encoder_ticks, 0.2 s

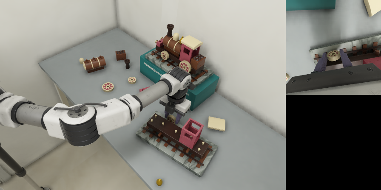R joints 62 100 -102 71 -77 83 -10, 796 -286 59, -1 0 -100, 30 -95 0, 40. Torso joints 605. Base. Camera 372 -666 813, 39 55 -74, 81 -58 0
2750,3187,891,2854,1177,2993,1930,40,605,0,0,2048

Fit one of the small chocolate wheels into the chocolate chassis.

2770,3191,893,2880,1177,2989,1936,31,605,0,0,2048
